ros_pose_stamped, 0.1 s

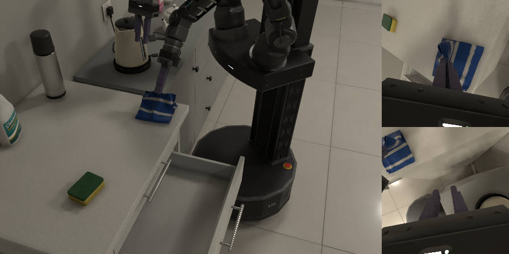R 520 -70 1082, 21 15 -97, 57 -82 0, 26. L 552 162 993, 52 34 -78, -50 -62 -60, 3. Camera 963 1243 1807, -34 -68 -65, -89 45 0
right_pose: {position: {x: 0.5203, y: -0.0702, z: 1.0818}, orientation: {x: -0.946, y: -0.295, z: -0.124, w: 0.040}}
right_gripper: {position: 0.0258}
left_pose: {position: {x: 0.5519, y: 0.1616, z: 0.9933}, orientation: {x: -0.880, y: 0.342, z: -0.189, w: 0.269}}
left_gripper: {position: 0.0034}

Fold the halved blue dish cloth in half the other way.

right_pose: {position: {x: 0.5206, y: -0.0703, z: 1.0816}, orientation: {x: -0.946, y: -0.295, z: -0.124, w: 0.040}}
left_pose: {position: {x: 0.5416, y: 0.1497, z: 0.9727}, orientation: {x: -0.866, y: 0.340, z: -0.204, w: 0.305}}
left_gripper: {position: 0.0021}
